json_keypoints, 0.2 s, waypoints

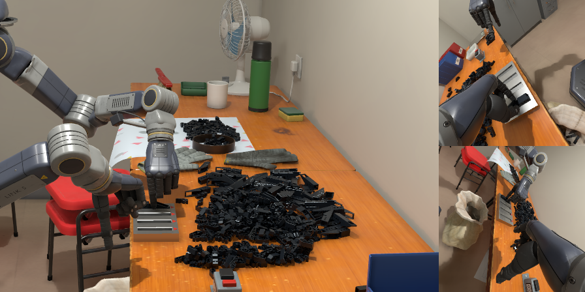R 405 -320 843, 26 3 -97, 41 90 14, 72, tips 15 -12 123, 16 105 124, 6 43 74, -9 40 67, -21 39 59. L 474 -34 786, 0 5 -100, 0 100 5, 4, tips 15 -32 124, 16 -58 126, 6 -44 68, -10 -41 60, -21 -40 54. Base. Camera 413 -1566 1377, 13 95 -28, 99 -12 4
{"right": {"points": [373.6, -323.6, 959.2, 386.0, -361.2, 837.0, 423.2, -278.4, 849.7], "thumb": [15.1, -12.3, 123.0], "index": [15.5, 105.5, 123.8], "middle": [5.9, 43.2, 74.1], "ring": [-9.4, 40.1, 66.6], "little": [-21.0, 39.4, 59.3]}, "left": {"points": [474.1, -40.5, 905.8, 474.5, -21.9, 786.7, 474.4, -46.1, 785.4], "thumb": [15.1, -31.8, 124.4], "index": [15.8, -57.9, 125.6], "middle": [6.4, -44.1, 67.9], "ring": [-10.3, -41.4, 60.1], "little": [-21.3, -40.2, 54.4]}, "base": [0.0, 0.0, 0.000]}

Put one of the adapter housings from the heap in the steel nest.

{"right": {"points": [373.6, -323.4, 959.2, 386.0, -361.3, 837.1, 423.3, -278.2, 849.7], "thumb": [14.9, -11.9, 123.1], "index": [15.7, 105.6, 124.2], "middle": [5.9, 43.2, 74.0], "ring": [-9.5, 40.2, 66.6], "little": [-20.9, 39.5, 59.3]}, "left": {"points": [476.5, -30.5, 904.3, 474.5, -21.5, 784.2, 474.5, -41.5, 784.4], "thumb": [14.9, -37.6, 122.8], "index": [16.4, -53.0, 124.2], "middle": [6.4, -44.1, 67.6], "ring": [-9.7, -41.0, 60.8], "little": [-20.8, -40.1, 54.3]}, "base": [-0.3, -0.1, 0.000]}
